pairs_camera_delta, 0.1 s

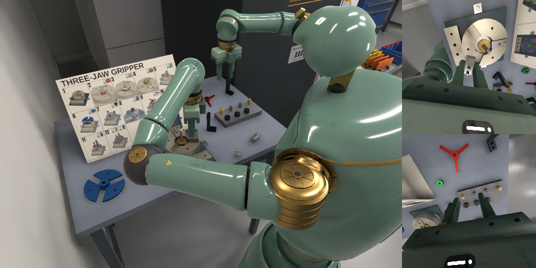R 98 -239 1036, 0 75 66, 89 -30 34, 43. L -32 -11 833, 0 76 65, -8 -65 75, 19. Base. Camera 685, 0 -75 -67

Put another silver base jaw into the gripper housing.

R: position x=+0 y=+0 z=+0 | L: position x=+2 y=+1 z=+39 rotation rx=+0.4 ry=+3.8 rz=+3.2 grip=-19 | base forward=+0 left=+0 turn_left=+0.0
